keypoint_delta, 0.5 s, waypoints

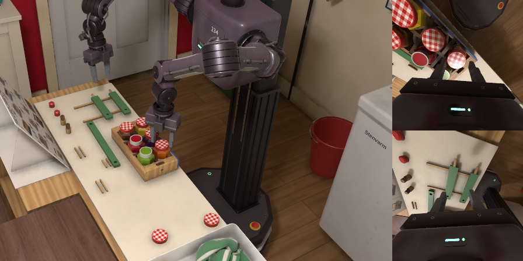R -291 1142 1665, 10 98 -15, 62 6 78, 55. L -37 1160 1326, 0 100 0, 95 0 -33, 55. Base. Camera 1280, 4 64 77, 100 -7 0

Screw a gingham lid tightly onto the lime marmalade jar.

R501500499499499501499499501 L553494420505500559496500439 B500500500
